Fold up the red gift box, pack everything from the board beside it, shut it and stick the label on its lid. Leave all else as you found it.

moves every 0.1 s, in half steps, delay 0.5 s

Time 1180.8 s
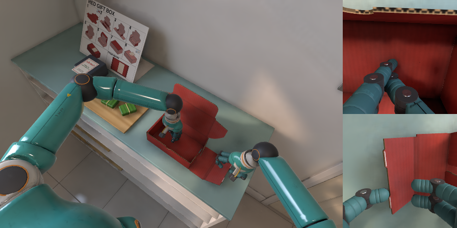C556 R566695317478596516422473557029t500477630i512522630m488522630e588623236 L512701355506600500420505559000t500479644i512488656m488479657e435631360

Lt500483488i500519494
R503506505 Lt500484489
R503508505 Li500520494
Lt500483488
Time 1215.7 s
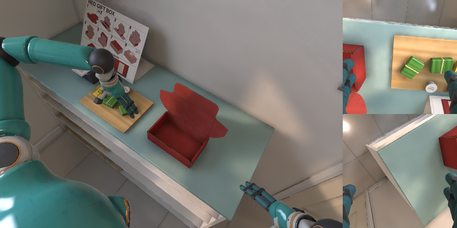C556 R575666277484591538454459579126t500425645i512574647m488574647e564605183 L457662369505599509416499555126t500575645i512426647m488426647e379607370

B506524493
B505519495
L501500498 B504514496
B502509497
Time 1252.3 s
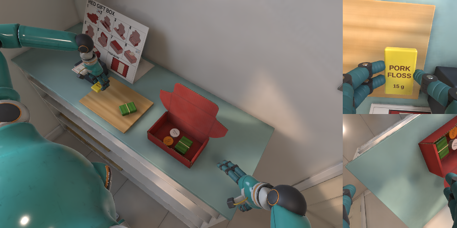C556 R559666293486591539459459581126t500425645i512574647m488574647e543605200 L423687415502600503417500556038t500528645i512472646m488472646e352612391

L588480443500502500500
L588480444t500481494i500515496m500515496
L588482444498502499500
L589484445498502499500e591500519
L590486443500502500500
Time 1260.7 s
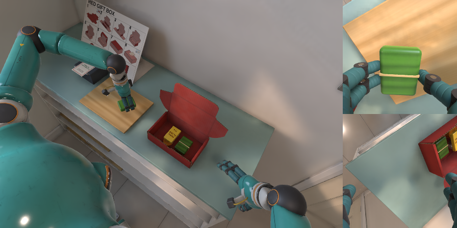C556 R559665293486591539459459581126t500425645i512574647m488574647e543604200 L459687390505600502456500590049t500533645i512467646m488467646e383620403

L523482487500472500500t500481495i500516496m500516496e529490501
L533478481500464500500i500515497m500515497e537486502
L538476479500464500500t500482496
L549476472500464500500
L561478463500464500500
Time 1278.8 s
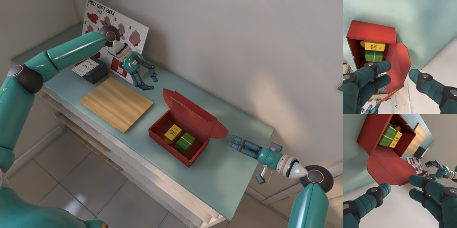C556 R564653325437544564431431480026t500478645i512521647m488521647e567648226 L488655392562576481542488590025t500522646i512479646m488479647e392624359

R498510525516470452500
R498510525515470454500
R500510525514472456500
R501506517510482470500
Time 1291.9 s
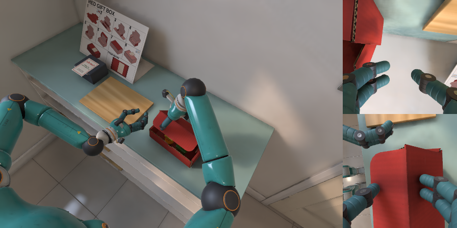C556 R507667353476596514563504578058t500462646i512537646m488537646e537631275 L477680371564523573424512563030t500525645i512478646m488477647e372652352

L534500538452506505500
L535504535453506503500
L539504534453506503500e554506509
L546510528452506505500e569538508
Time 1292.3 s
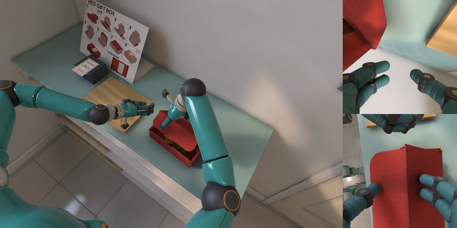C556 R507667353476596514563504578058t500462645i512537646m488537646e537631275 L484681383566552554426534557029t500524646i512477646m488477647e371638355

L561524514450508505500e593548505
L574536499452508505500
L571536483463506503500
L555530474477502501500
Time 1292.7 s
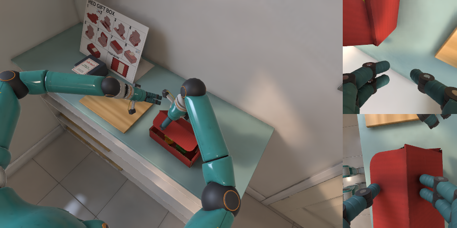C556 R507667353476596514563504578058t500462645i512537646m488537646e537631275 L492681391566569529427551545029t500524646i512477646m488477647e379629357

Rt500500501m500498501 L532524473489500501500
L516516476
L507508485
L502502494
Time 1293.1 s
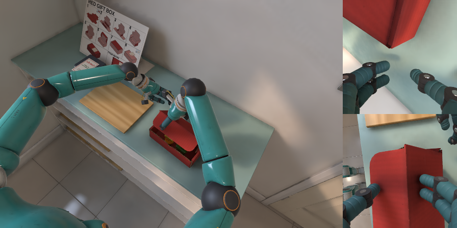C556 R507667353476596514563504578058t500462645i512537646m488537646e537631275 L506687392564577499427561529029t500524646i512477646m488477647e399638358

hold
R500502500m500498500
Rm500498499
hold
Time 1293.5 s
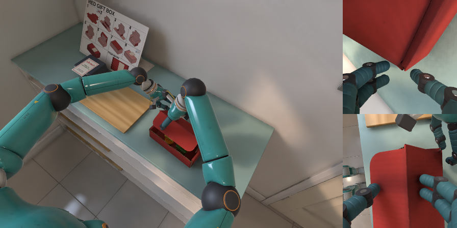C556 R507667353476596514563504578058t500462646i512537646m488537647e537631275 L512691387564577493427563525029t500524646i512477646m488477647e408642357

R500504500503500499500t500500499
R499508497508500494500 L497500497
R499512497511502491500 L497500495
R499514497512502489500
R500516500512500489500
R500520500514500490500e520508485
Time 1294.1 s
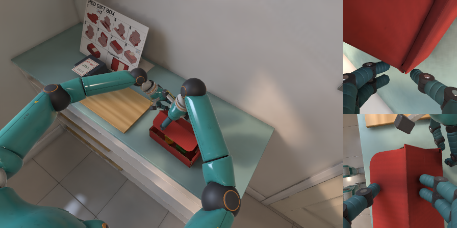C556 R507667353476596514563504578058t500462646i512537646m488537647e537631275 L512691386564577493427563525029t500524646i512477646m488477647e408642357

R498524499517500487500
R499528497520500483500 L500500500
R497530497518500485500t500500501m500500501
R499532497514500488500
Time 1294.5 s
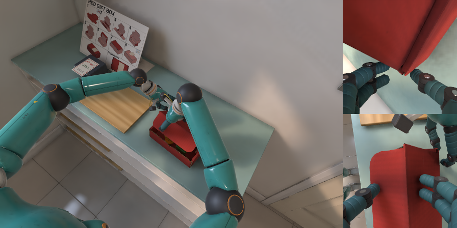C556 R507669353482596522563494577058t500462645i512537646m488536646e540633272 L512691385564577493427563525029t500524646i512477646m488477647e407642357

R500528500511500491500m500501501
R500524500
R501520498500500500500
R501518498497500503500t500501500
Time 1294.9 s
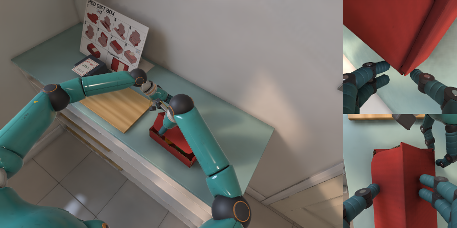C556 R507673353491594533561479576058t500462645i512537646m488536646e544635269 L512691385564577493427563525029t500524646i512477646m488477647e407642357

R501516498494500504500m500499500
R501514498492502506500t500502500
R501514498492502506500t500504499i500498500m500496499
R500518500491500508500t500506499i500496500m500493500
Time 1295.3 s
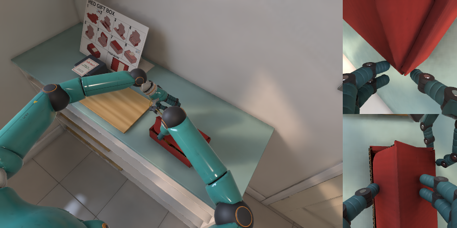C556 R507678353497591541560469574059t500461646i512537646m488537647e546639266 L512691385564577493427563525029t500524646i512477646m488477647e407643357

R500520500491500508500
Rm500492500
R501520498
hold
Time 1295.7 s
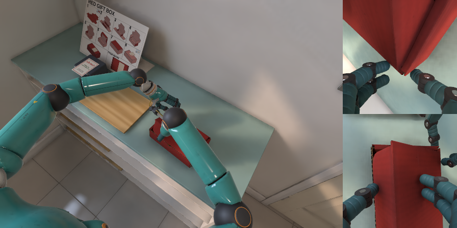C556 R506680352495592538561472575061t500460646i512537646m488541647e546640266 L512691385564577493427563525029t500524646i512477646m488477647e407642357

hold
hold
hold
L501498504
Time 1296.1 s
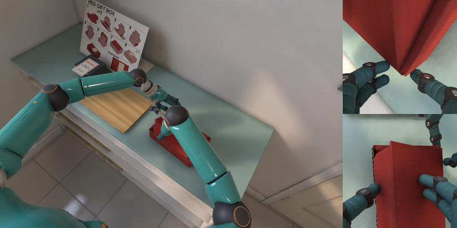C556 R506680352493593536561475575059t500463645i512536646m488542646e546640267 L512691385564577493427563525029t500524646i512477646m488477647e407643357

hold
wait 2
R500508500496500501500 L500502500
R502500501498500499500
R503500503501500498500 L498500499
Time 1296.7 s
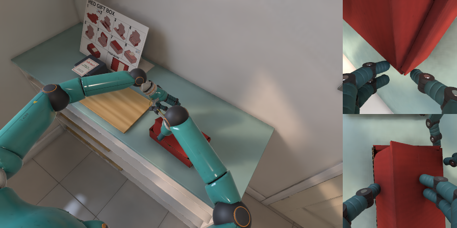C556 R506680352493593536561475575059t500463645i512536646m488542646e546640267 L511691385564577493427563525029t500524646i512477646m488477647e407643357

R504502506503500499500m500493500
R503506503t500502500i500499500m500496500
R504510501500500500500t500501500i500501500m500498500
R502510501497500501500
R500512500495500503500t500500499i500502500
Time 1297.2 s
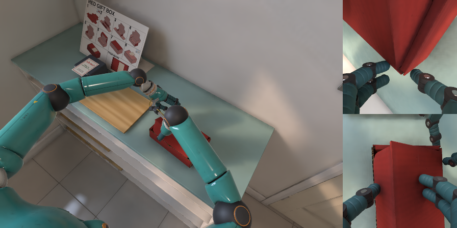C556 R506680352494593537561474575058t500463645i512535646m488541646e546640267 L511691385564577493427563525029t500524646i512477646m488477647e407643357

R500512500494500504500 L502502501
R498512499t500501500
R498510499495500503500t500504500i500498500m500495501
Rt500506500i500497500m500494501
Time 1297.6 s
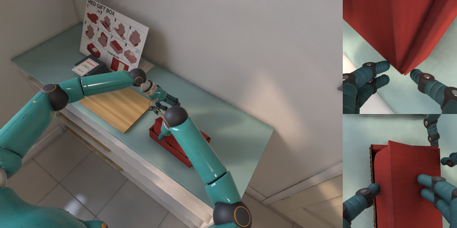C556 R507680353495592538560473575058t500462646i512534646m488539646e546640267 L511691385564577493427563525029t500524646i512477646m488477647e407642357

hold
R500508500m500494500
R500508500499500502500t500502500i500500499
Rt500501500i500501500m500495500
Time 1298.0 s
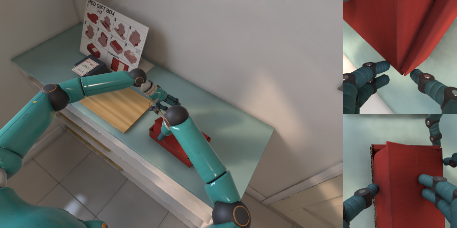C556 R506681353494593536561475575060t500461645i512535646m488540646e545640267 L511691385564577493427563525029t500524646i512477646m488477647e407642357

Rm500496500
Rt500500499i500502501m500497500 L498502499
hold
Ri500502500
Rt500500501i500501500 L502502501
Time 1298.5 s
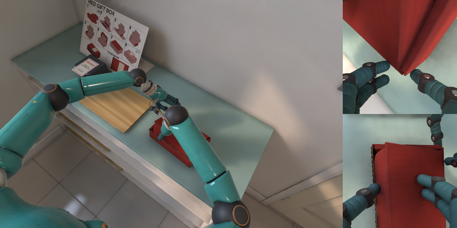C556 R506681352494593535561476576057t500463645i512533646m488540646e545640267 L511691385564577493427563525029t500524646i512477646m488477647e407642357

Rt500501500i500500499m500496500
R497506497491502501500t500500501i500501500m500498501
R492508493484502499500t500495500i500506500m500503500
R491512489484502497500t500489500i500512500m500507500
R490520486493502496500t500488500i500513500m500507500
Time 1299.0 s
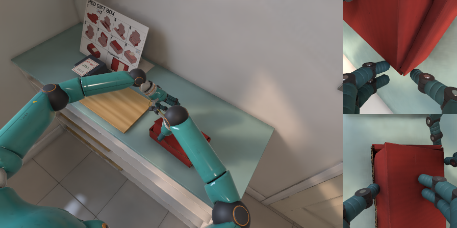C556 R506681353493593536561475575059t500462645i512535647m488540646e545640267 L511691385564577493427563525029t500524646i512477646m488477647e407642357

R490528486501502496500m500505501
R493532489506500494500
R496528492506500494500e508510490 L499502502
R497524495505500497500m500498501e507506492 L499504502
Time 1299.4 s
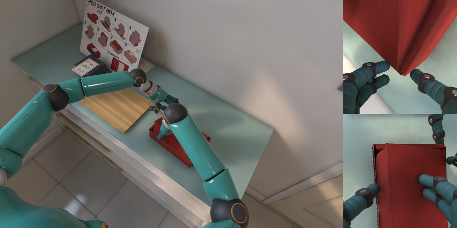C556 R506681352494594533562478576060t500462645i512536646m488542647e544639269 L511691385564577493427563525029t500524646i512477646m488477647e407643357

R499522497 L502506501
R501522498m500496500 L502510501
R500518500m500495500
R500514500m500494500
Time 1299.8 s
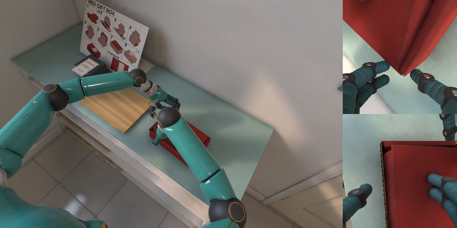C556 R504685350498595531561477576084t500450646i512549647m488552646e544641268 L511691385564577493427563525029t500524646i512477646m488477647e407643357

hold
Rm500493501
R500510500497500501500m500492501
Rm500491501
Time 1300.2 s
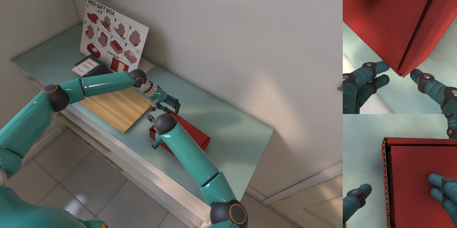C556 R503689349501594535560472575085t500449646i512549647m488554647e544642267 L512692385564577493427563525029t500524646i512477646m488477647e407643357

hold
R504506501t500507500i500491500m500488501 L500502500
R507502504t500511500i500488500m500486501 L501502498
R509500505i500488500m500486501 L499502497
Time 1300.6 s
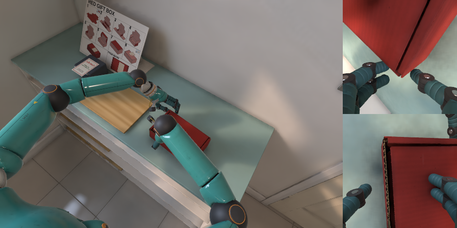C556 R503690349501594535560471575085t500449646i512549647m488554646e544643267 L511693385564577493427563525029t500524646i512477646m488477647e407643357

R507498504t500506500i500495500m500487501 L497500497
R505498504t500504500i500495500m500488500 L495500496
R505500504t500503500m500489500 L496500494
R503500503t500505500i500496500m500496500 L496500494
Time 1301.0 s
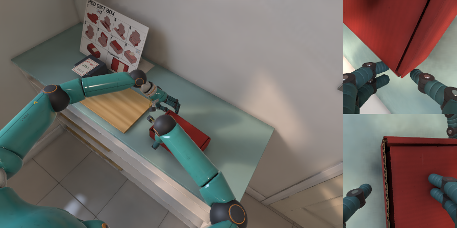C556 R503690349502594535560471575083t500451646i512548647m488553646e544643267 L511693385564577493427563525029t500524646i512477646m488477647e407643357

R503500503t500519497i500488498m500487499 L496500494
Rt500532491i500479495m500479496 L496500494i500501500
R503502503t500534489i500478494m500476495 L496500492
R505502504i500484496m500477496
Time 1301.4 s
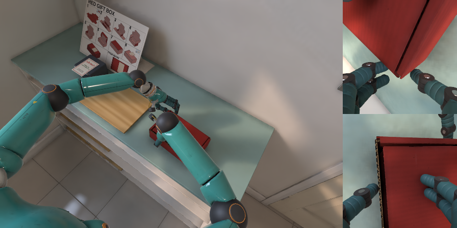C556 R505689350501594535560472575064t500460646i512537647m488543647e544642268 L511693384564577493427563525029t500524646i512477647m488477647e406643357

Rt500522494i500495500m500485498 Li500503499
Rt500514497i500505503m500494501
Rt500509499i500510504m500499502 Li500504499
Rt500507499i500510503m500502502 Li500505498
